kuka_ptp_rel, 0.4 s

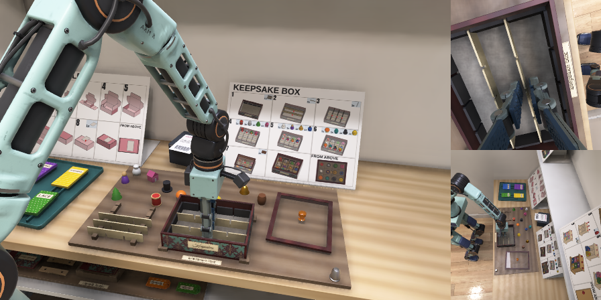R joints 18 34 5 109 -4 36 68, 481 -116 46, 0 0 -100, -98 -18 0, 14. Torso joints 356. Base. Camera -121 -385 626, 82 31 -48, 36 -93 2

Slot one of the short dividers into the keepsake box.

PTP_REL {A1 -2.97, A2 -6.35, A3 0.27, A4 0.85, A5 0.90, A6 5.51, A7 2.56}
